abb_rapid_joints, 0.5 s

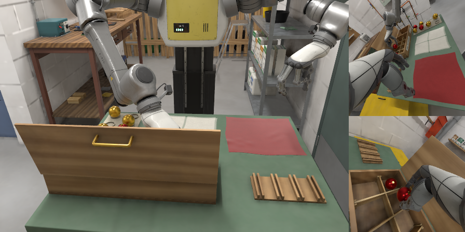R joints 93 32 -127 75 20 -3 104, 773 -8 96, 7 9 -99, 76 64 11, 29, tips 13 17 134, 16 77 135, 7 48 67, -11 47 60. L joints 61 98 -70 128 110 -39 -28, 503 347 201, 0 0 -100, -46 89 0, 68, tips 12 -9 134, 26 -93 136, 7 -93 135, -11 -44 71. Torso joints 781. Base. Camera 1345 72 539, -88 -12 -47, -11 99 -3
T_ROB_R: MoveAbsJ [93.4,31.6,-127.0,74.6,19.6,-2.7,103.9], vmax, fine, tool0;
T_ROB_R: g_MoveTo 29.3;
T_ROB_R: Set_thumb [13.1,17.3,134.2];
T_ROB_R: Set_index [16.3,77.0,135.1];
T_ROB_R: Set_middle [6.8,48.5,67.4];
T_ROB_R: Set_ring [-10.8,46.8,60.4];
T_ROB_L: MoveAbsJ [61.2,97.9,-70.3,128.2,109.9,-38.7,-27.6], vmax, fine, tool0;
T_ROB_L: g_MoveTo 68.2;
T_ROB_L: Set_thumb [11.7,-8.8,134.3];
T_ROB_L: Set_index [25.7,-93.1,135.5];
T_ROB_L: Set_middle [7.1,-93.4,135.4];
T_ROB_L: Set_ring [-10.8,-43.8,71.3];
Set_torso [781.4];
Set_base [0.0,0.0,0.0];

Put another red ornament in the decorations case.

T_ROB_R: MoveAbsJ [92.9,31.5,-126.6,74.4,19.3,-3.2,103.5], vmax, fine, tool0;
T_ROB_R: g_MoveTo 14.3;
T_ROB_R: Set_thumb [12.1,29.3,132.2];
T_ROB_R: Set_index [17.4,66.2,132.9];
T_ROB_R: Set_middle [6.8,48.5,67.3];
T_ROB_L: MoveAbsJ [61.2,97.9,-70.3,128.2,110.0,-38.7,-27.8], vmax, fine, tool0;
T_ROB_L: g_MoveTo 68.3;
T_ROB_L: Set_thumb [11.8,-9.2,134.3];
T_ROB_L: Set_index [25.7,-92.7,135.5];
T_ROB_L: Set_middle [7.0,-92.9,135.4];
T_ROB_L: Set_ring [-10.8,-43.8,71.4];
Set_base [0.1,0.1,0.0];
